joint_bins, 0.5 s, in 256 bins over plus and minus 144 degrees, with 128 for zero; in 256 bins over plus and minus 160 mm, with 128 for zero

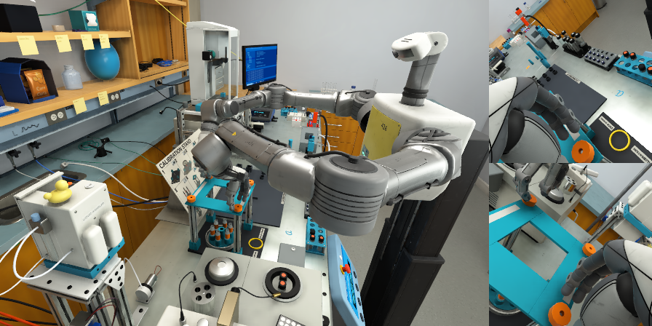R joints 80 42 -68 87 102 -58 -25, 699 -23 246, 1 0 -100, 14 99 0, 39, tips 14 23 134, 26 78 136, 7 79 135, -11 43 71. L joints 82 63 -75 103 130 -69 -67, 576 167 251, 0 0 -100, 43 90 0, 40, tips 14 -23 134, 25 -78 135, 7 -79 135, -11 -43 71. Torso joints 861. Base. Camera 528 829 731, 4 -89 -46, -100 -6 3

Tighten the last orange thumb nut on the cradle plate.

128 125 131 122 133 122 116 97 128 128 128 128 128 128 128 128 128 128 128 128 128 128 128 128 128 128 128 98 128 128 128 128 128 128 128 128 128 128 128 128 128 128 128 128
